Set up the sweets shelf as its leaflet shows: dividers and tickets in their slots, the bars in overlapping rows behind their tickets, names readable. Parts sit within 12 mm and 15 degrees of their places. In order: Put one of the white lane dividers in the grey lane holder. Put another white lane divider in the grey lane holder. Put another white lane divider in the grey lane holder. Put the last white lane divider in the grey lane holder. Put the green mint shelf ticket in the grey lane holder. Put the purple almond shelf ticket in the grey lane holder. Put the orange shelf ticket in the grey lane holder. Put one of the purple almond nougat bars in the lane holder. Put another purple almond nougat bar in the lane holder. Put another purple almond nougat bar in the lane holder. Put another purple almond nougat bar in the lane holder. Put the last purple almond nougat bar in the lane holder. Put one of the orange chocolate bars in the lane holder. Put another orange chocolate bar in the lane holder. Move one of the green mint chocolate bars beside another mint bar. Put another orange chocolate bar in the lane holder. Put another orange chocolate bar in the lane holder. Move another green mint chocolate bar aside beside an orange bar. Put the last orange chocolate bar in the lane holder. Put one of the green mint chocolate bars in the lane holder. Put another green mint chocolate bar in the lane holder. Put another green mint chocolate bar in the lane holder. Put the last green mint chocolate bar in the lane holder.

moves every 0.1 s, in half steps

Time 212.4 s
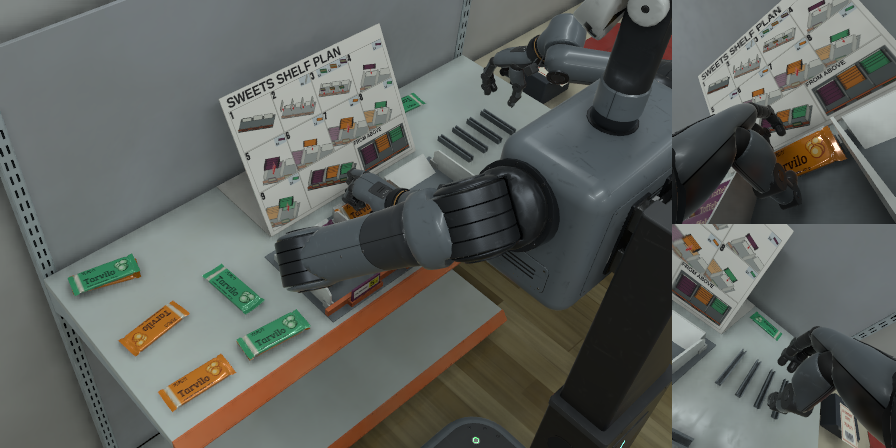C547 R598757598497600503434496575042t517517624i526576625m506576625r487540567e692706534 L523786540471589535568545442035t517488612i527419613m506456574r487460566e495724446

L503444485m500500501e480478488
L489442483499500498500e475472485
L459460469496498495500e464464459
L430484446494498492500e459458433
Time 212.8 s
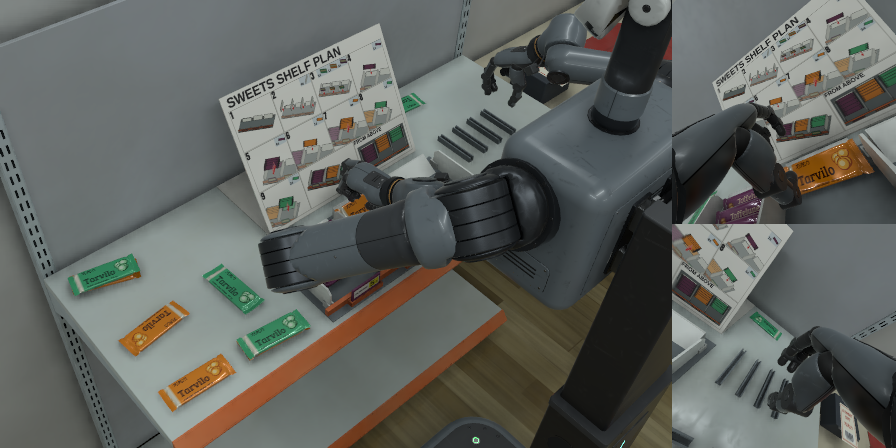C547 R599757598497600503434496575042t517517624i526576625m506576625r487540567e692706534 L518776534473590534570543442035t517489612i527419613m506456574r487460566e489719441

L412498430491496492500e458448416
L404502420490496490500e462438409
L399500420490496490500e469428404
L396498422490496490500e478422410
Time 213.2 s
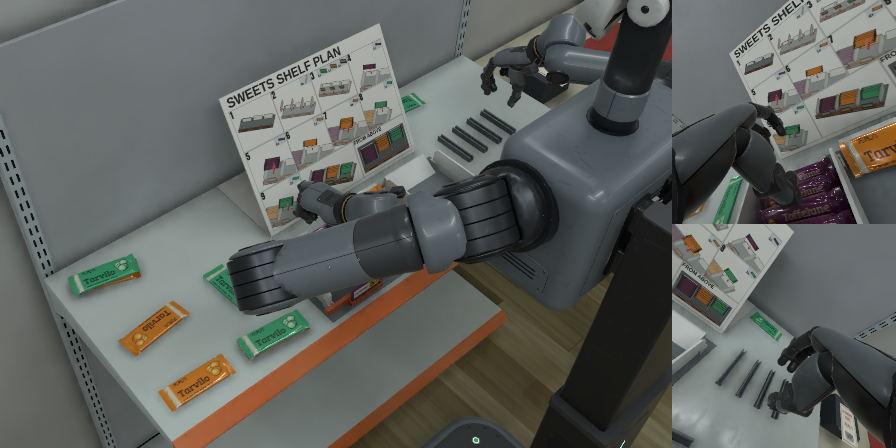C547 R598757598497600503434496575042t517517624i526576625m506576625r487540567e692706534 L499776519478594527573534441035t517489612i527419613m506456575r487460566e481705421

L395496425491496492500e489424416
L397498424488496492500e498426422
L397498421488496492500e506428428
L396498420491496492500e511430437
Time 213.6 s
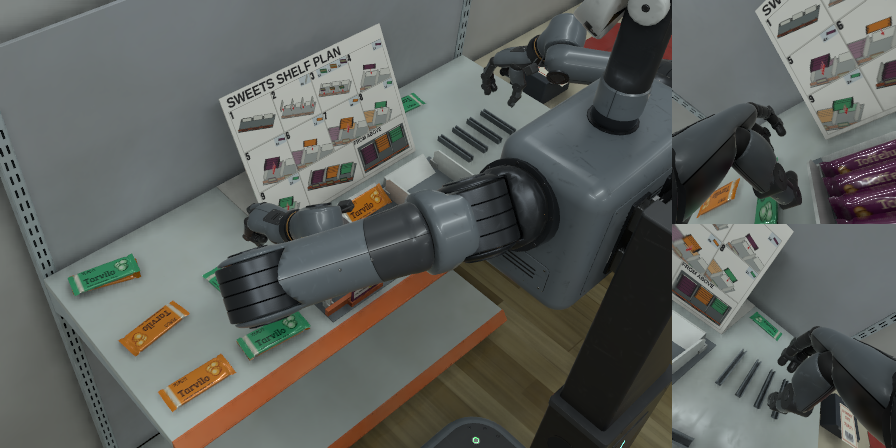C547 R598757598497600503434496575042t517517624i526576625m506576625r487540567e692705534 L474776500484597518577523441035t517489612i527419613m506456575r487460566e481689404

L396500417491496492500
L398498418491498492500
L397496424489498493500
L398496428489496493500
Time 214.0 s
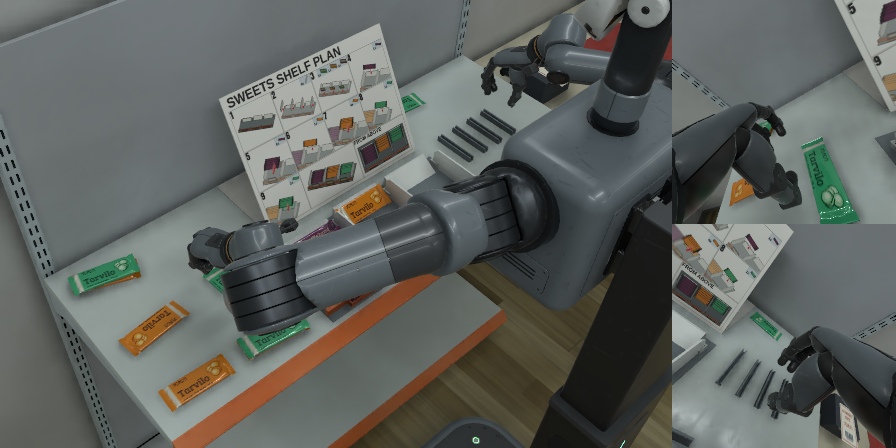C547 R599757598497600503434496575042t517517624i526576625m506576625r487540567e692706534 L452775483489599510580515441035t517489612i527419613m506456575r487460566e484678394

L398496425491496492500
L397498421491496492500
L405506428489496493500e500486503
L416518442491496495500e493496513
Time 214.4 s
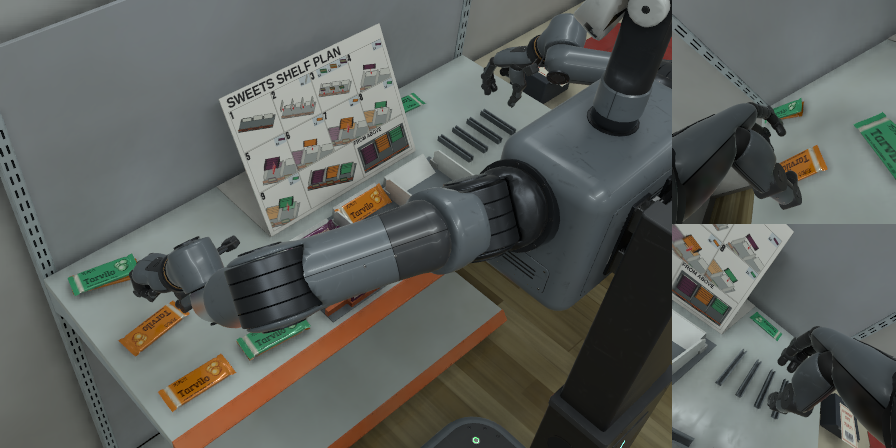C547 R599757598497600503434496575042t517517624i526576625m506576625r487540567e692706534 L431776467495600503582506443035t517489612i527419613m506456575r487460566e486673391

L444530463493498495500
L475536482495498497500
L494524492
hold
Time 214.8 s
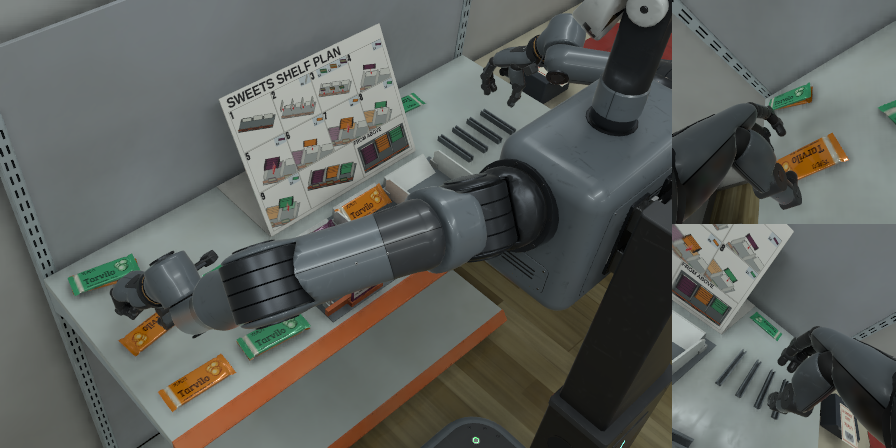C547 R598757598497600503434496575042t517517624i526576625m506576625r487540567e692706534 L425782463498600500583502444035t517489612i527419613m506456575r487460566e484676394

hold
hold
L500520500499500498500
L501540502
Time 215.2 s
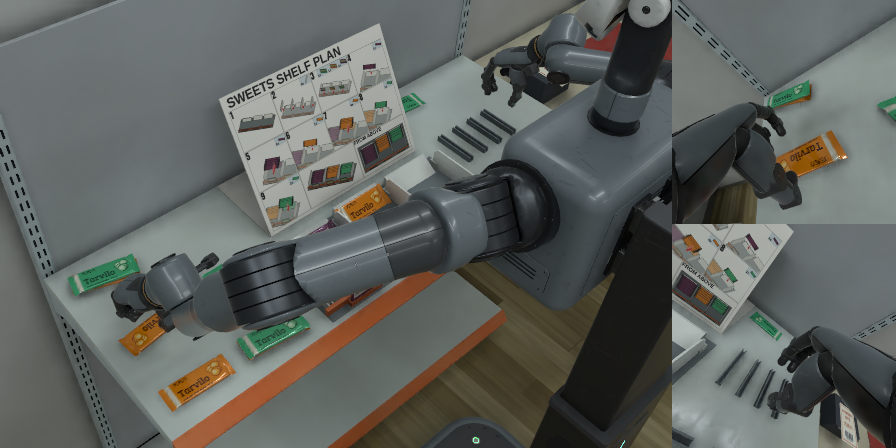C547 R599757598497600503434496575042t517517624i526576625m506576625r487540567e692706534 L426785463498600500583501444035t517489612i527419613m506456575r487460566e484677395

L504548502
L504546502
L506536501
L504524499
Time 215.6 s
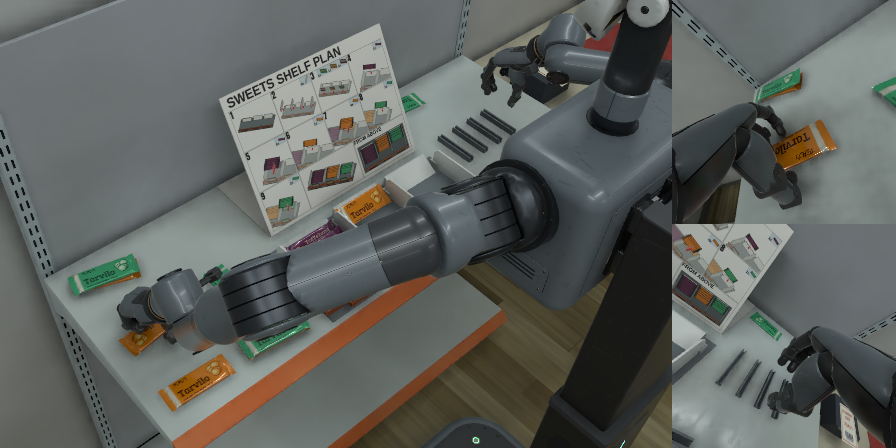C547 R598757598497600503434496575042t517517624i526576625m506576625r487540567e692706534 L426793463498600499583501444035t517489612i527419613m506456575r487460566e483684396

hold
L502504499
hold
hold
Lt501494496i500506496
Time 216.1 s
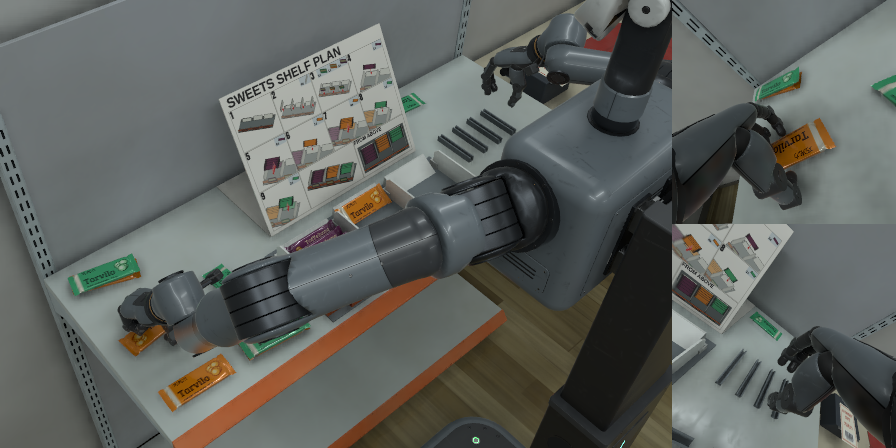C547 R599757598497600503434496575042t517517624i526576625m506576625r487540567e692706534 L427794463498600500583502444035t517489612i527419613m506456575r487460566e483686396

Lt500489496i499511496
Lt500498500i500502500
Lt500498500i500501500m500500498r500500498
Lt501495499i500504498m500500497r500500497
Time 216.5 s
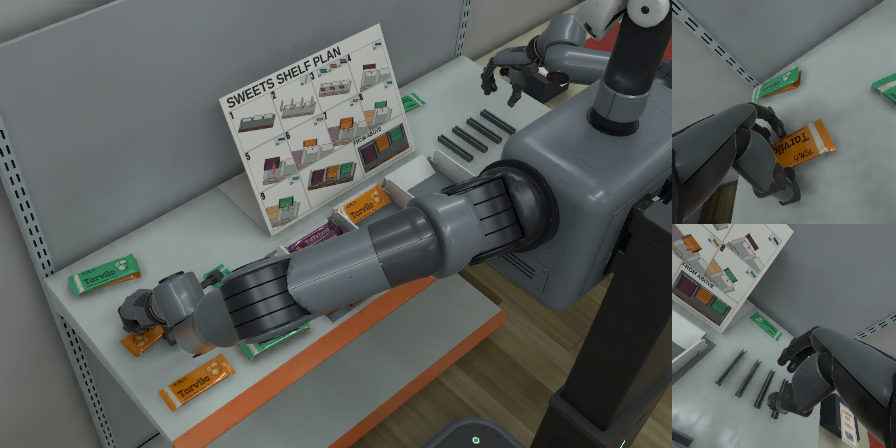C547 R598757598497600503434496575042t517517624i526576625m506576625r487540567e692706534 L427794463498600500583501444027t517484610i527424611m506456574r487460566e483686396

Lm500500497
Lt501490497i500509496m500500497r500500497
Lt500494498i499505498m500500497r500500497
Lt500496498i500503499m500500497
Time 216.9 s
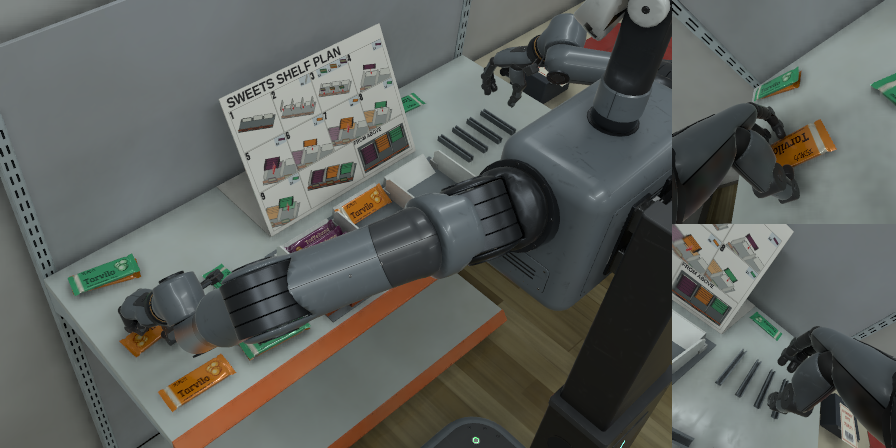C547 R599757598497600503434496575042t517517624i526576625m506576625r487540567e692706534 L427794463498600500583501444024t517481608i526426609m506456570r487460562e483686396

Lt501495499i500504499m500500497r500499498
L500490500i500505499
L499472498t501494499i500506499m500500498r500499498
L499444498500502500500
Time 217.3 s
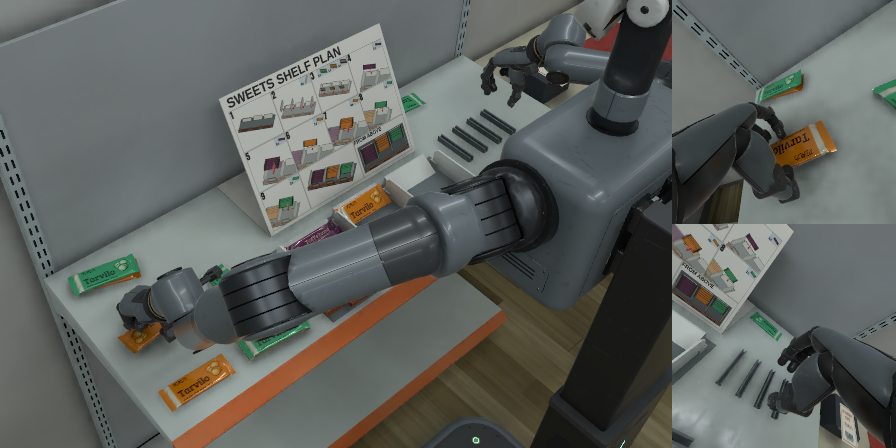C547 R598757598497600503434496575042t517517624i526576625m506576625r487540567e692706534 L427790463498600500582501443024t517481608i526426609m506456567r487458559e483683396

L503418500t501492498i500507498m500500498r500499498
L519414513501514502500t501491498i499508497
L544432532503534503500
L561456546504552505500m500499498r500500499
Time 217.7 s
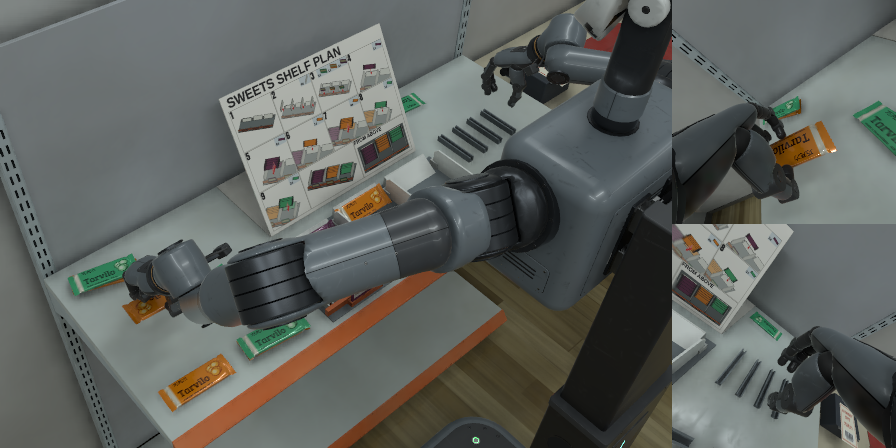C547 R599757598497600503434496575042t517517624i526576625m506576625r487540567e692706534 L431775465496600501575503434024t517481608i526426609m506456565r487458558e486672391

L569476557506564508500
L574492559505572509500
L573500554505572509500
L574500556505572509500
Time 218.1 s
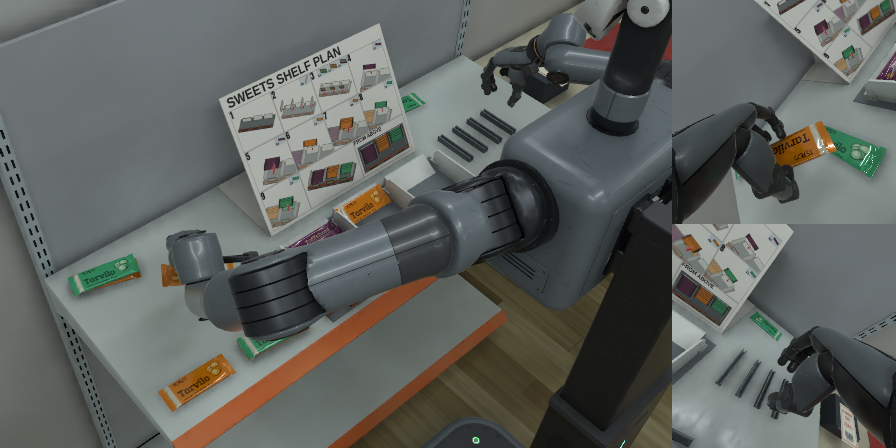C547 R598757598497600503434496575042t517517624i526576625m506576625r487540567e692706534 L448772478491599508526510404024t517481608i526426609m506455563r487458557e487674389

L578504555503572510500
L579504559503572513500e487530519
L580506561501572514500
L580506561500572516500
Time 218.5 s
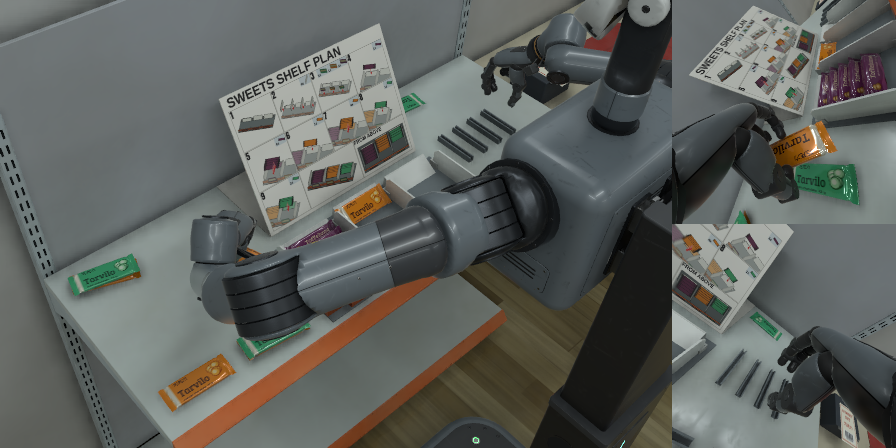C547 R599757598497600503434496575042t517517624i526576625m506576625r487540567e692706534 L464773490486598515472511405024t517481608i526426609m506455563r487458557e484679393

L580500561498572517500
L582498563498572517500
L579498565497570518500
L579498565495570519500
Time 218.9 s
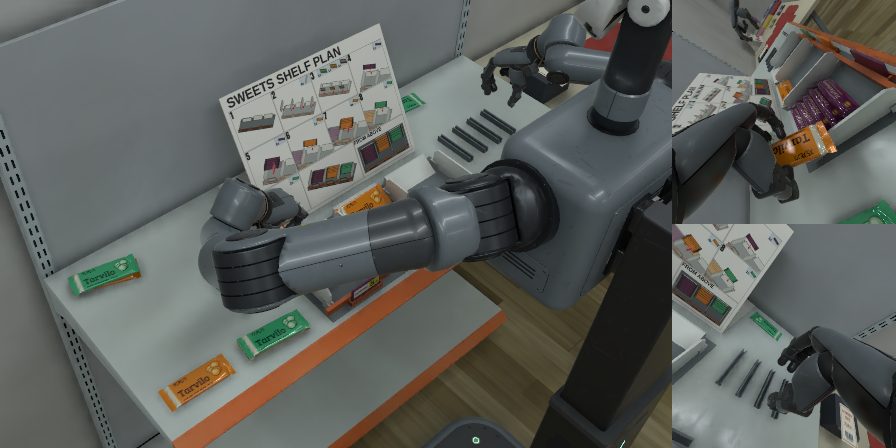C547 R598757598497600503434496575042t517517624i526576625m506576625r487540567e692706534 L480773503483596522426502433024t517481608i526426609m506455563r487458557e479683405

L579496562494570521500
L580496561492568522500
L578496561493568523500
L578496561492568525500
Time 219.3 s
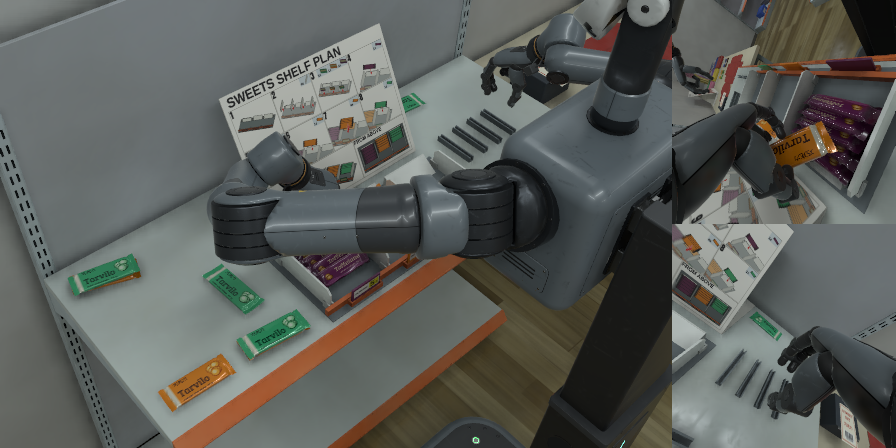C547 R598757598497600503434496575042t517517624i526576625m506576625r487540567e692706534 L496772517479594528403484479024t517481608i526426609m506455563r487458557e476684425

L575496560490566526500
L578500561490566526500
L580502561489566527500
L579502559489562527500
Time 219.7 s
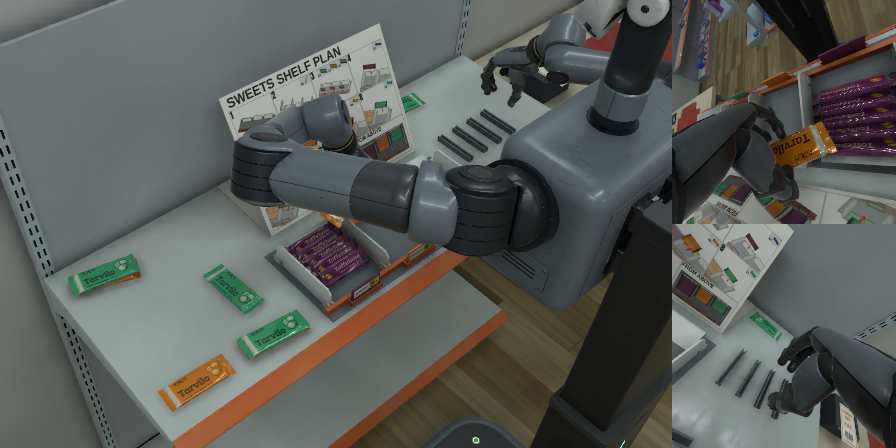C547 R598757598497600503434496575042t517517624i526576625m506576625r487540567e692706534 L512772532475591532411465530024t516481608i526426609m506455563r487458557e480683451

L570502554490556526500
L552506538492546522500
L529512520493534516500
L512512508495522509500
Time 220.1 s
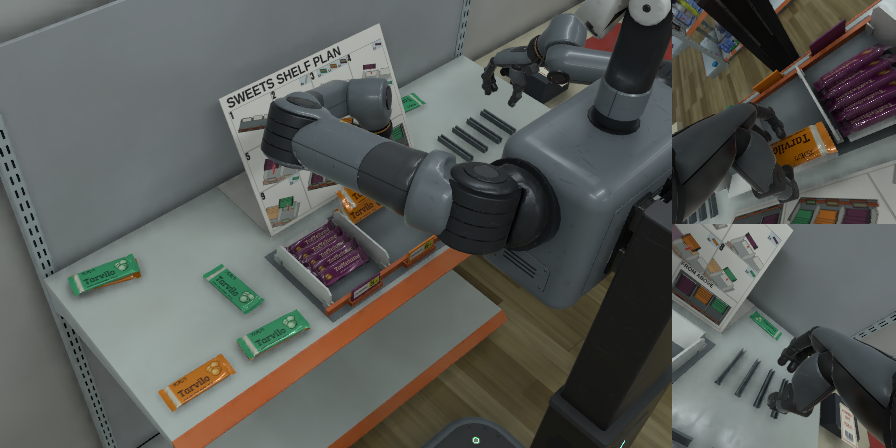C547 R599757598497600503434496575042t517517624i526576625m506576625r487540567e692706534 L522774540472590535431456558024t516481608i526426609m506455563r487458557e490682470

hold
hold
hold
hold
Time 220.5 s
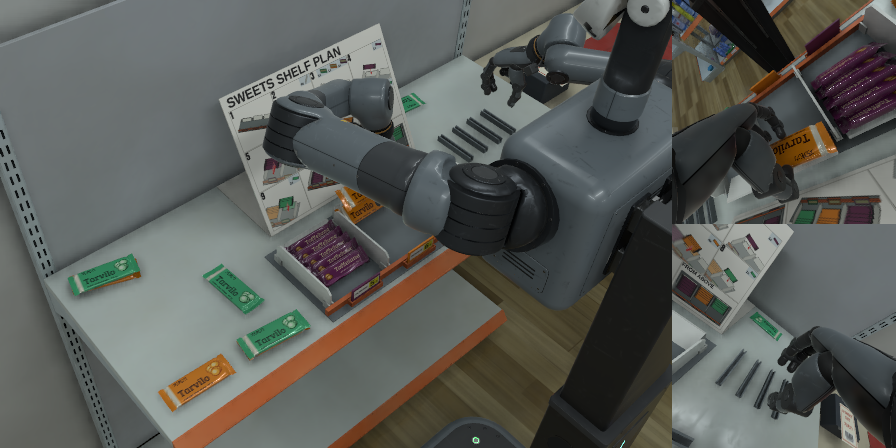C547 R598757598497600503434496575042t517517624i526576625m506576625r487540567e692706534 L521774540472590535432456559024t516481608i526426609m506455563r487458557e491683472

L504522502497494505500
L507546502492490509500
L507556502491492508500
L504552502495496504500
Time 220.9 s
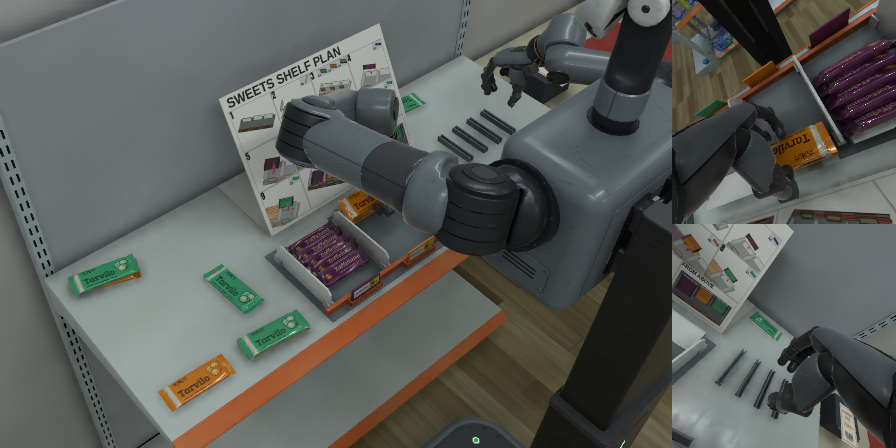C547 R599757598497600503434496575042t517517624i526576625m506576625r487540567e692706534 L522782540467590529431456558024t516481608i526426609m506455563r487458557e495687476

L502540499
L499526498
L500512497
hold
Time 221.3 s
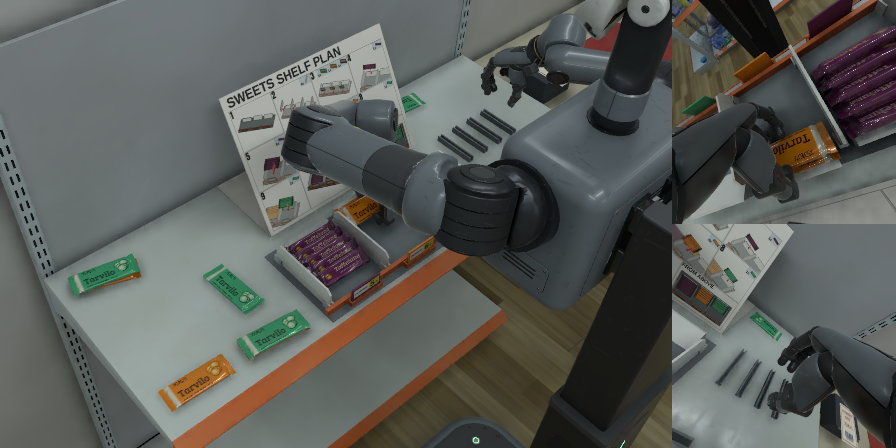C547 R598757598497600503434496575042t517517624i526576625m506576625r487540567e692706534 L523788540466590529431456558024t516481608i526426609m506455563r487458557e497691477

hold
hold
L499500498t501495499i500504499
L500500497t501500500i500501500
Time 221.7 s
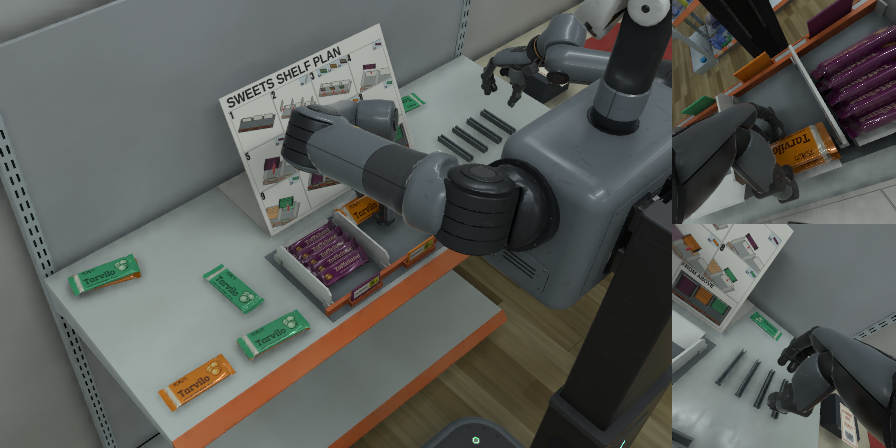C547 R599757598497600503434496575042t517517624i526576625m506576625r487540567e692706534 L522788540466590529431456558024t517481608i526426609m506455563r487458557e497691477

L503500495t500501500i500499500
L503500495t500502500i500498500
L503500497t499503500i500497500
L503500497t500505502i501495502m500501504r500501503
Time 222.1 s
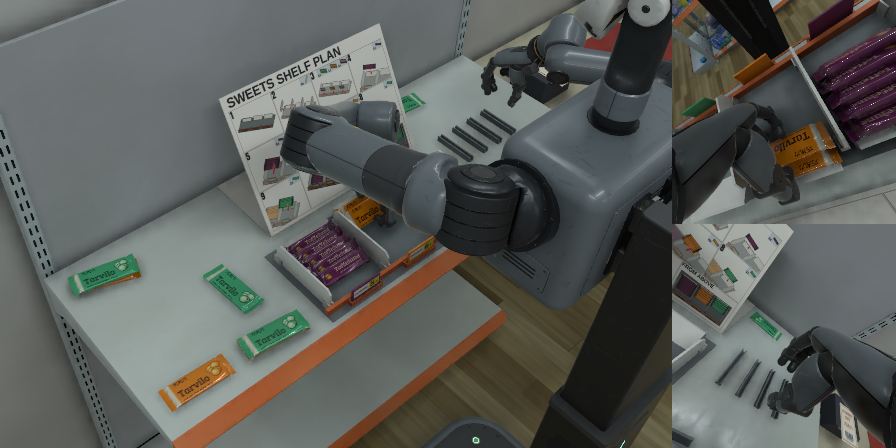C547 R599757598497600503434496575042t517517624i526576625m506576625r487540567e692706534 L523789539466590529431456558028t516484608i527424610m506455563r487458557e497691477

L503500497m500500506r500501505
L502500496m500500506r500501505
Lm500500506r500501505
L502500499m500501505r500501505
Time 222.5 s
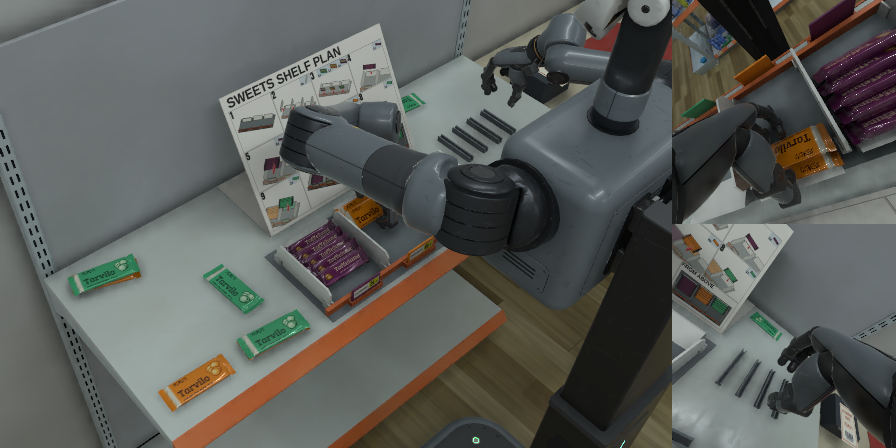C547 R599757598497600503434496575042t517517624i526576625m506576625r487540567e692706534 L524789538466590529431456558032t517487610i527420611m506456571r487459564e496691477

Lm500501504
hold
L502496499t500502502i500499502
L509478492
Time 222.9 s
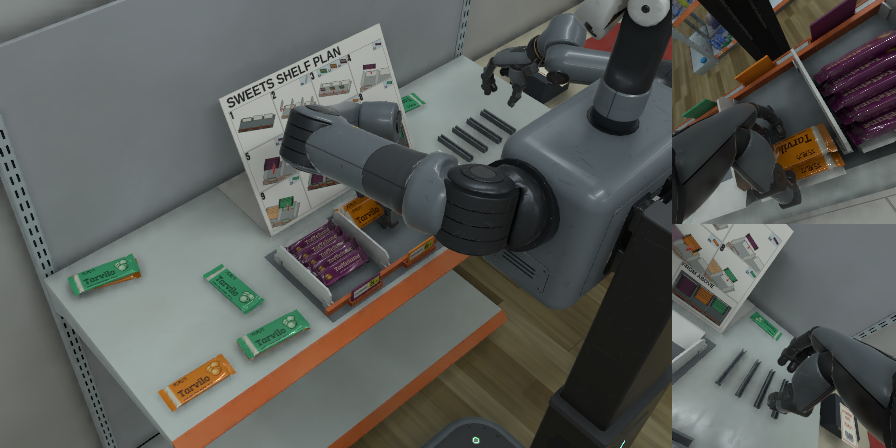C547 R599757598497600503434496575042t517517624i526576625m506576625r487540567e692706534 L524788538466590529431456558033t517488611i527420613m506457574r487460566e496691477

L517456486i500499501
L513440487502496499500e485454494
L498436488502490496500
L475454476506474488500
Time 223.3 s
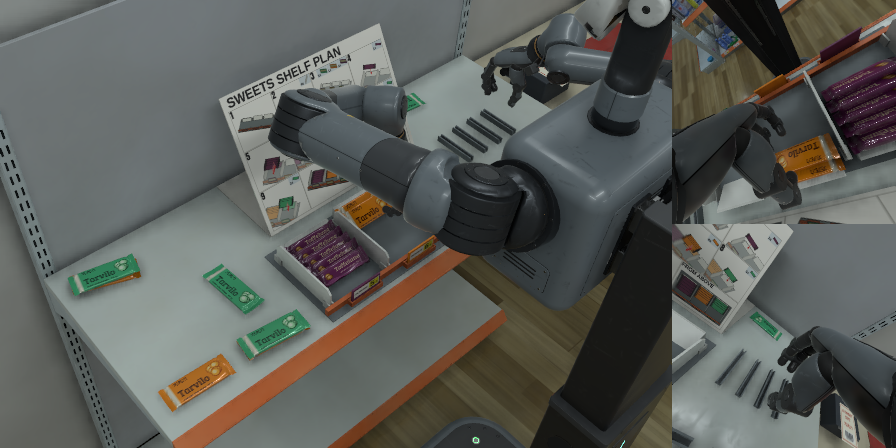C547 R599757598497600503434496575042t517517624i526576625m506576625r487540567e692706534 L526777536466590529429456555034t517489612i527419613m506457574r487460566e493682474

L456478461510458481500
L446494449514446476500
L445498442516438472500
L446500440514434473500
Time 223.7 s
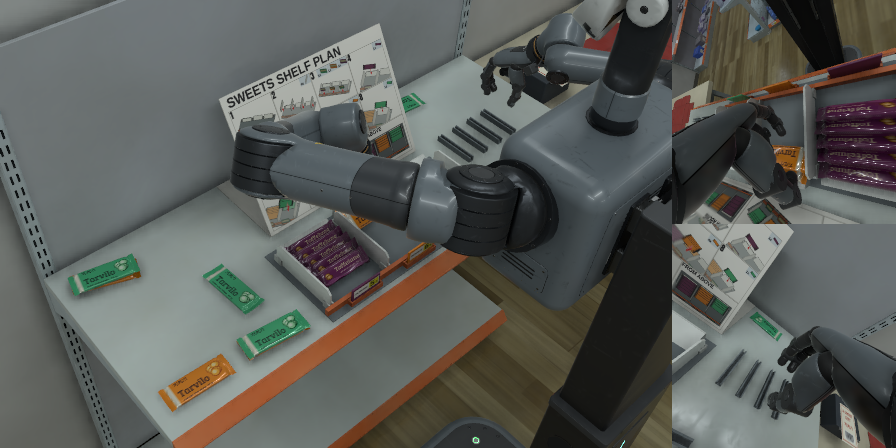C547 R598757598497600503434496575042t517517624i526576625m506576625r487540567e692706534 L514774523472593525406468512034t517489612i527419613m506457574r487460566e480681453

L449502441514434476500
L448504442512434477500
L443502443512434477500
L444500440511434478500
